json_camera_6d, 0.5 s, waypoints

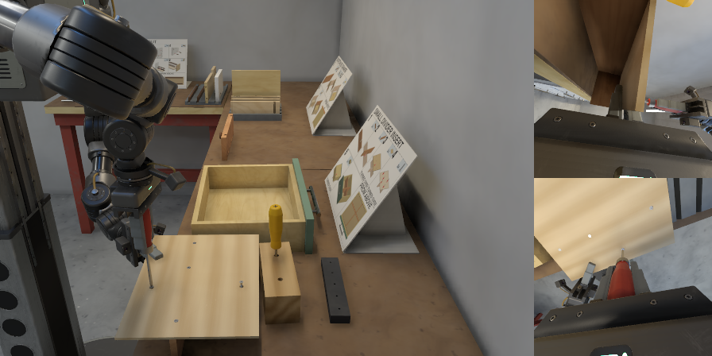R -233 113 851, 1 91 41, -14 41 -90, 27. L -244 177 995, 67 31 -67, 0 -91 -42, 5. Base. Camera 1469, 0 -91 -42
{"right": {"position": [-0.233, 0.113, 0.851], "rotation": [0.990, 0.053, -0.129, -0.140, 0.411, -0.901], "gripper": 0.027}, "left": {"position": [-0.244, 0.177, 0.995], "rotation": [0.744, -0.282, 0.605, 0.000, -0.907, -0.422], "gripper": 0.005}, "base": [0.000, 0.000, 0.000]}

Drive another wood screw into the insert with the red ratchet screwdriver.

{"right": {"position": [-0.231, 0.121, 0.856], "rotation": [0.225, 0.414, -0.882, -0.974, 0.092, -0.206], "gripper": 0.000}, "left": {"position": [-0.243, 0.178, 0.995], "rotation": [0.745, -0.282, 0.605, 0.001, -0.906, -0.423], "gripper": 0.000}, "base": [0.000, 0.000, 0.000]}
